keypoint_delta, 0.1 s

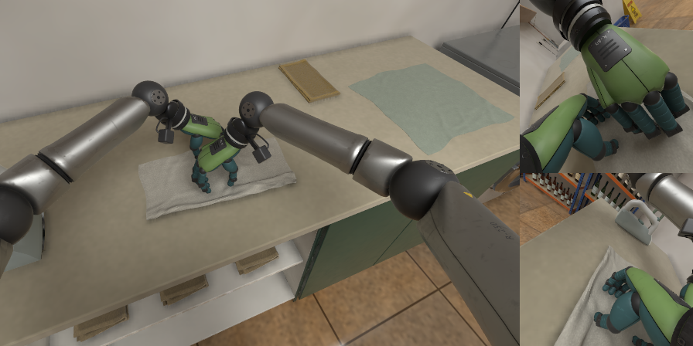R -103 532 406, 0 100 0, -96 0 -28, 42, tips 15 18 124, 21 75 125, 4 76 125, -12 76 121, -27 78 109. L -129 532 504, 0 100 0, -96 0 -29, 42, tips 15 -18 124, 21 -75 126, 4 -75 125, -13 -76 121, -28 -78 109. Camera 547, 0 77 64, 100 0 0

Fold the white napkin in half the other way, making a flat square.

R501503500491500498506500502t500505500i500495500m500496500r500495500l500496500 L500503500507499502490500497t500495500i500506500m500505500r500505500l500505500
